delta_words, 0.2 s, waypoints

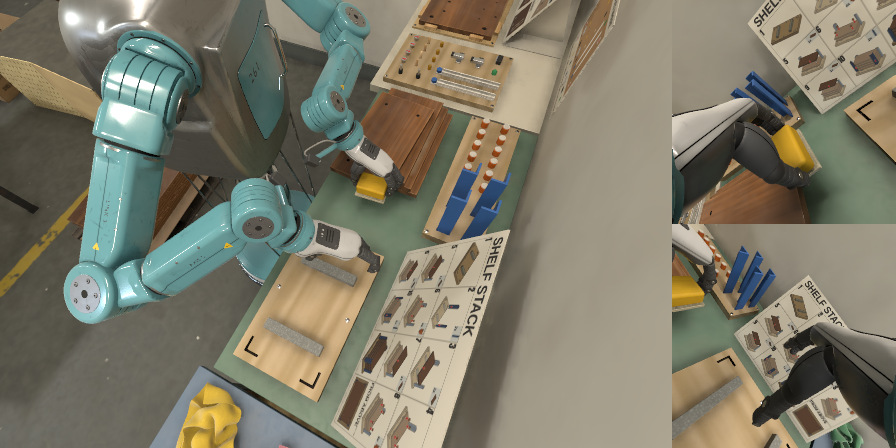R -29 595 226, 0 100 0, 99 0 -14, 96, tips 15 -12 123, 21 106 124, 4 106 125. L 47 667 430, 3 100 -1, -94 3 35, 62, tips 15 -3 125, 21 -80 126, 4 -81 126. Base. Camera 808, -6 89 45, 100 6 0

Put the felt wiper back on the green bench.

R right 0 tipaway 0 L right 11 down 18 near 26 tipaway 0 close 14t501476499i500517497m499507499
